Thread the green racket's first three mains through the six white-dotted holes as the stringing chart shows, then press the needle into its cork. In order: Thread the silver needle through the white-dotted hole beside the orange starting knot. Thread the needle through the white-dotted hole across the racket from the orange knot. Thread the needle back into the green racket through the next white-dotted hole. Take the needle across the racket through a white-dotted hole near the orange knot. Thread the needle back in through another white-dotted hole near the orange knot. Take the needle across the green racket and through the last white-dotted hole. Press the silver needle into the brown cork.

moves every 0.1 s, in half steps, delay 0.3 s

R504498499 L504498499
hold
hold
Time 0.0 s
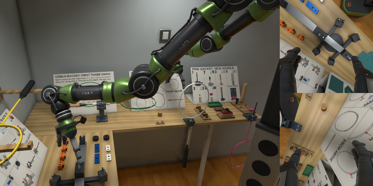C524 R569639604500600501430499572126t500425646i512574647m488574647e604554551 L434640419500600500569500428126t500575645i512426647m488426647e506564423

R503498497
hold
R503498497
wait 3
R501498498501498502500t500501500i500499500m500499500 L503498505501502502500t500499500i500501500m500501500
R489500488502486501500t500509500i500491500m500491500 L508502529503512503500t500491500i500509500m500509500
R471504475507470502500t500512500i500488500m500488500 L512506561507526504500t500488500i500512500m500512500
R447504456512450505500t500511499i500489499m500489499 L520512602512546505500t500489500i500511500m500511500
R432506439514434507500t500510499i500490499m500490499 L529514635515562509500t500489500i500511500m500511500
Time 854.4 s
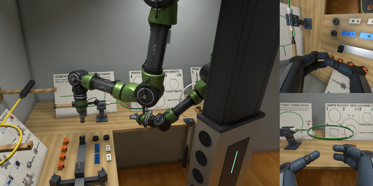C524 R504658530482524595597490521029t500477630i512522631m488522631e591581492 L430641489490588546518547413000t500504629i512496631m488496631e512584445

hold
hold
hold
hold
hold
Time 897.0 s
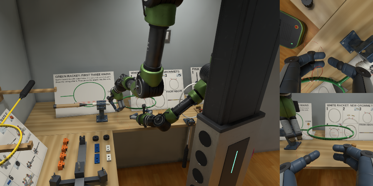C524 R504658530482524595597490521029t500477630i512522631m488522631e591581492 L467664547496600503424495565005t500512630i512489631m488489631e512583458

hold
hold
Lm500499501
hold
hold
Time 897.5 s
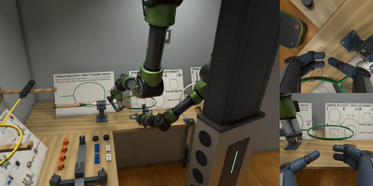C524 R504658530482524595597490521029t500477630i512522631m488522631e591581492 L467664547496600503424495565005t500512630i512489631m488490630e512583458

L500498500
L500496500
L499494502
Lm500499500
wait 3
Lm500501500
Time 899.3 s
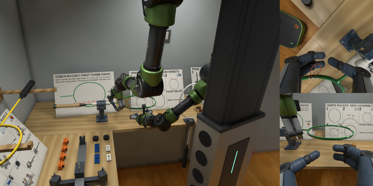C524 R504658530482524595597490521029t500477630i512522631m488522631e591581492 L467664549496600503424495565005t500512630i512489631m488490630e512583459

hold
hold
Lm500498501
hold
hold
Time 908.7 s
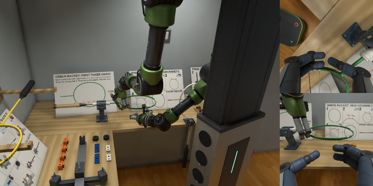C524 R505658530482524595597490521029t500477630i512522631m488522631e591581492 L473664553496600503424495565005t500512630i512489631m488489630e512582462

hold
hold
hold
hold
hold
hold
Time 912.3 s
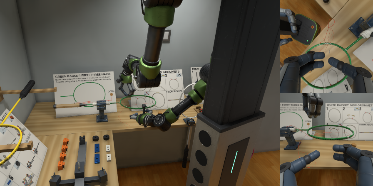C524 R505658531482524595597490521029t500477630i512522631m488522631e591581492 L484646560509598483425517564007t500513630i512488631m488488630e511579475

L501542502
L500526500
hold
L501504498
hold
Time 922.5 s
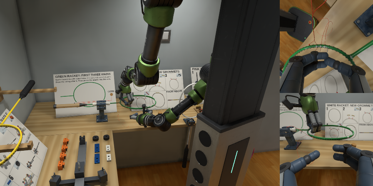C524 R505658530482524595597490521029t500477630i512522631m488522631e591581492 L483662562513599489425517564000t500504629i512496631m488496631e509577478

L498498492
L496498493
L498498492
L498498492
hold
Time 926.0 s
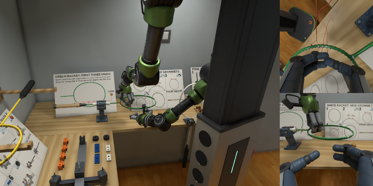C524 R505658530482524595597490521029t500477630i512522631m488522631e591581492 L484662561513599489425517564000t500503629i512497631m488496631e510577477

L510498506500504500500
L518496512500508500500
L533490522500512500500
L543484530500512500500
L550480534500514500500
L550476534500514500500
L551474530499514498500
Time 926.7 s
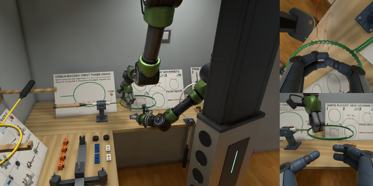C524 R505658530482524595597490521029t500477630i512522631m488522631e591581492 L487661563513598488428517567000t500503629i512496631m488496631e510577478

L548470527499514498500
L547468523497516497500
L549466520497516497500
L550464518497516497500
L550464516497516497500
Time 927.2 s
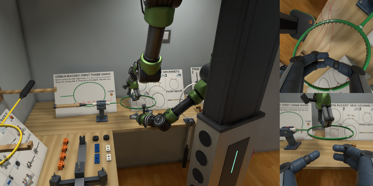C524 R505658531482524595597490521029t500477630i512522631m488522631e591581492 L496657570512598486434518573000t500503629i512496631m488496631e512575482

L552464516498514499500
L549464514498514499500
L549462512498514499500
L546460511498514499500
L548460510498514499500
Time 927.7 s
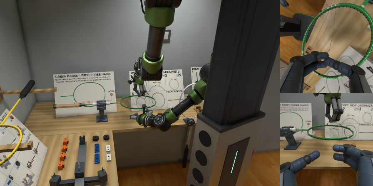C524 R505658531482524595597490521029t500477630i512522631m488522631e591581492 L505650573512598483442521579000t500503629i512496631m488496631e515574485

L550460510498514499500
L550460510498514499500
L550458508498514499500
L548458510498512499500
L548458510498512499500
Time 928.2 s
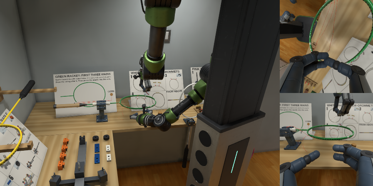C524 R505658531482524595597490521029t500477630i512522631m488522631e591581492 L514643576511597481450522584000t500503629i512496631m488496631e518573487

L551458512499510498500
L551458512499510498500
L549460514499508498500
L547460515498508501500
L548460517500506500500
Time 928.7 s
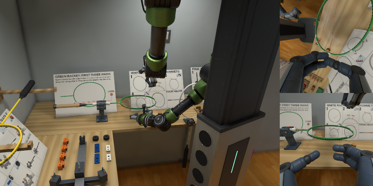C524 R505658531482524595597490521029t500477630i512522631m488522631e591581492 L523635578510597479458524587000t500503629i512496631m488496631e521572489

L549460514500506500500
L549462514
L547462515500504500500
L542466512500504500500
L535474507500504500500
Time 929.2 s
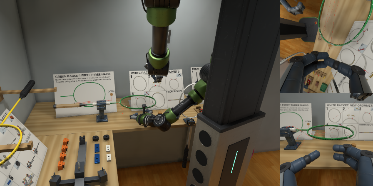C524 R505658531482524595597490521029t500477630i512522631m488522631e591581492 L533627581509597478462524589000t500503629i512496631m488496631e524570493

L524482504
L513490501
hold
hold
hold
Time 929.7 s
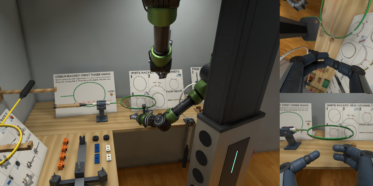C524 R505658531482524595597490521029t500477630i512522631m488522631e591581492 L540622584509597478464524590000t500503629i512496631m488496631e527568496

hold
L506494500
L513488503500502500500
L524482504
L533476506500504500500
L539472508
L544468509500504500500
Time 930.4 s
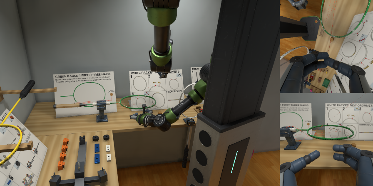C524 R505658531482524595597490521029t500477630i512522631m488522631e591581492 L541621584509597477464524590000t500503629i512496631m488496631e528567496

L542468512
L542468512500504500500
L538468513
L535468509500504500500
L537468509
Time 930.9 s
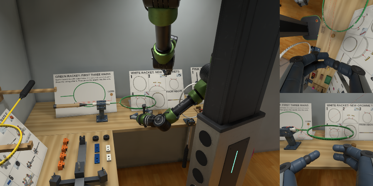C524 R505658531482524595597490521029t500477630i512522631m488522631e591581492 L548616586508597477466524591000t500503629i512496631m488496631e531565499

L537468509500504500500
L538470511
L538470511
L534476510500502500500
L527480508
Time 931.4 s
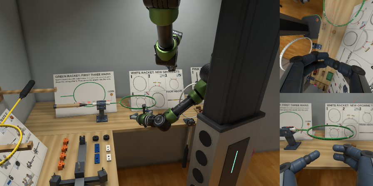C524 R505658531482524595597490521029t500477630i512522631m488522631e591581492 L555610589507597477469524592000t500503629i512496631m488496631e534561503

L516486506
hold
hold
hold
hold
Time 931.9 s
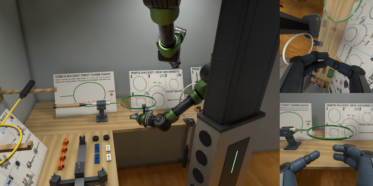C524 R505658531482524595597490521029t500477630i512522631m488522631e591581492 L561606591507597477470524592000t500503629i512496631m488496631e538557506

hold
hold
L499498496
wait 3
L499498498
L501496498
L506494498500502500500
L508490500
L513490501
L513488501
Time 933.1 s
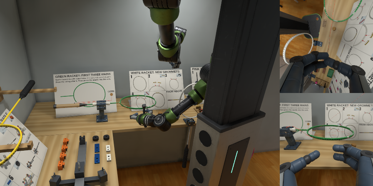C524 R505658531482524595597490521029t500477630i512522631m488522631e591581492 L561606591507597477470524592000t500503629i512496631m488496631e538557506

L515490500
L513488501
L513490501
L512488499
L510490499500502500500
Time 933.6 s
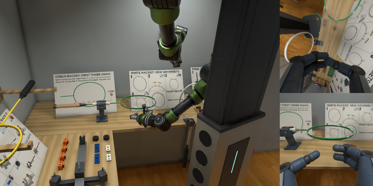C524 R505658531482524595597490521029t500477630i512522631m488522631e591581492 L563604592507597477470524592000t500503629i512497631m488496631e539556507

L511490501
L511490501
L511490503
L511490501
L511488503
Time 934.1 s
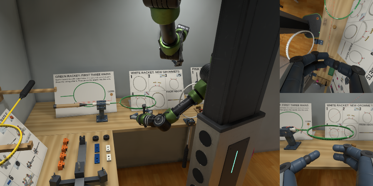C524 R505658531482524595597490521029t500477630i512522631m488522631e591581492 L565602592507597476471525592000t500503629i512496631m488496631e540555508

L513488503
L513488503502502499500
L515488502
L515488500
L499498496500500500500
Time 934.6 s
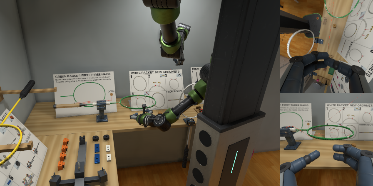C524 R505658531482524595597490521029t500477630i512522631m488522631e591581492 L567601593507597476471525593000t500503629i512496631m488496631e541553509

hold
hold
hold
hold
L501500498
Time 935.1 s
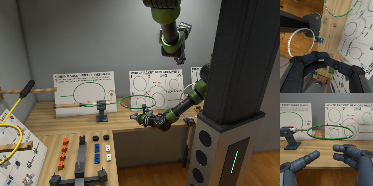C524 R505658531482524595597490521029t500477630i512522631m488522631e591581492 L568600593507597477472524593000t500503629i512496631m488496631e542552510

L501500496
L490506492
L476516488
L463524485500498500500
L459528484
L465524486
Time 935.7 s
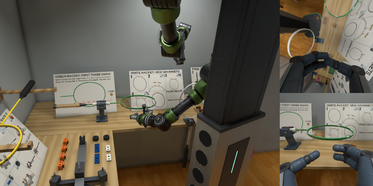C524 R505658531482524595597490521029t500477630i512522631m488522631e591581492 L568600593507597477472524593000t500503629i512496631m488496631e541553509

L479514489500498500500
hold
hold
hold
L490500501502486501500
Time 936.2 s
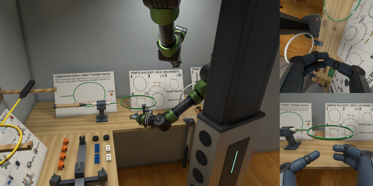C524 R505658531482524595597490521029t500477630i512522631m488522631e591581492 L561605591507597477471524593000t500503629i512496631m488496631e538557506

L478500504504470499500
L460502504508448498500
L448504505511430495500
L439504503513420493500
L436504502513416488500
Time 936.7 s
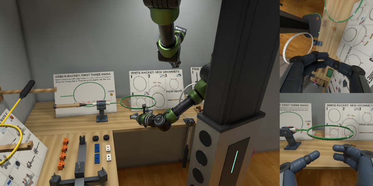C524 R505658531482524595597490521029t500477630i512522631m488522631e591581492 L560605591508597478465524591000t500503629i512496631m488496631e537558506

L435500503515414486500
L433502503516414483500
L433502503516414481500
L434506501515416479500
L435508496517416477500
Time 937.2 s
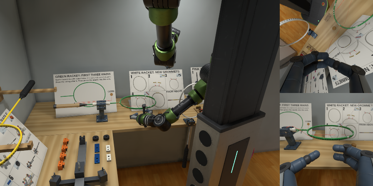C524 R505658531482524595597490521029t500477630i512522631m488522631e591581492 L550606592522597493426521564000t500503629i512496631m488496631e532562502

L436512494517416477500
L438514491516416475500
L440516491514416476500
L443518488512416476500
L445522485512416474500
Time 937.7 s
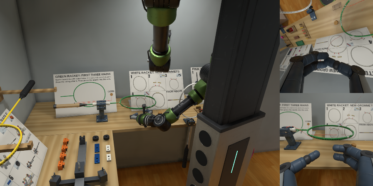C524 R505658531482524595597490521029t500477630i512522631m488522631e591581492 L538608594532593520406529517000t500503629i512496631m488496631e525568496

L448524483510416475500
L450522482510416475500
L454522481509416473500
L456520481509416473500
L460520480507418471500
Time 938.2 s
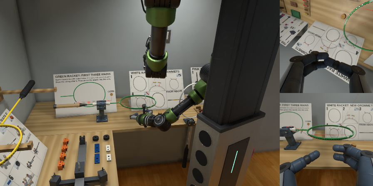C524 R505658531482524595597490521029t500477630i512522631m488522631e591581492 L528611593529585544414543473000t500503629i512496631m488496631e521573488

L461516479507418471500
L463514479507418471500
L466512480507416471500
L472510478505416472500
L474506480505416470500
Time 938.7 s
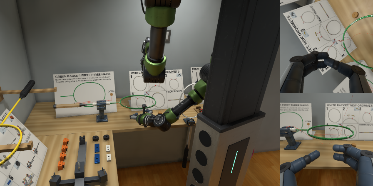C524 R505658530482524595597490521029t500477630i512522631m488522631e591581492 L518615590512577562454560434000t500503629i512496631m488496631e518576482

L478506479505416470500
L480506478503416470500
L482506480500416469500
L485506481500418469500
L487508483498418468500
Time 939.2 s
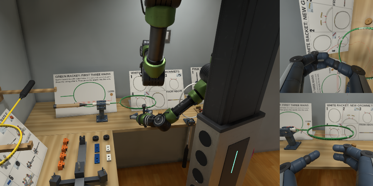C524 R505658530482524595597490521029t500477630i512522631m488522631e591581492 L511617587490574566508567426000t500503629i512496631m488496631e517578477

L490508484496418468500
L494508485494418469500
L496508486491418467500
L498508486491418467500
L498508486491418467500
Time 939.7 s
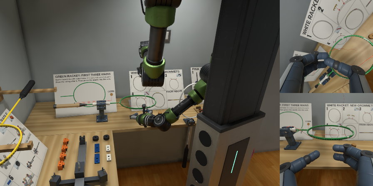C524 R505658530482524595597490521029t500477630i512522631m488522631e591581492 L507618584473578557554561442000t500503629i512496631m488496631e516578477

L501510487490418468500
L501512487490418468500
L504516491490416470500
L504520493491416471500
L505526495491416473500
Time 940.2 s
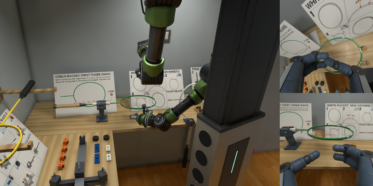C524 R505658531482524595597490521029t500477630i512522631m488522631e591581492 L505621581465588532590541485000t500503629i512496631m488496631e515577480

L505532497490416476500
L504540501489416480500
L505546505487414483500
L508554506486414487500
L510558506485416489500
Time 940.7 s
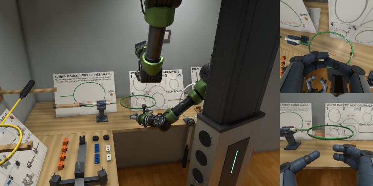C524 R505658530482524595597490521029t500477630i512522631m488522631e591581492 L505625579472596507591524535000t500503629i512496631m488496631e514576482

L510552508486426493500
L506544507488440495500
L503528505493460498500
hold
hold
